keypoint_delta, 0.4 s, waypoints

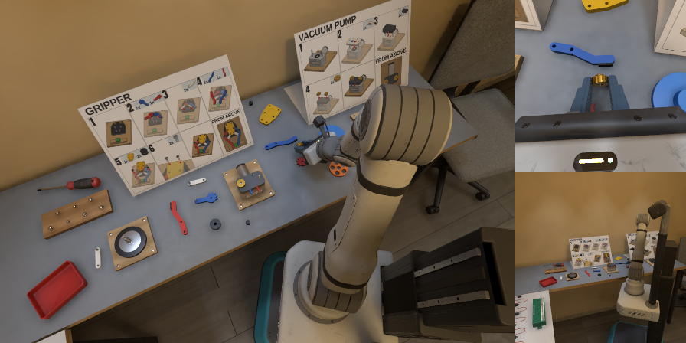R 117 822 524, -44 72 53, 77 0 64, 23. Base. Camera 1651, -3 88 47, 100 3 0

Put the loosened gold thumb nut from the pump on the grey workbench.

R488482515529527478514527466 B500500500
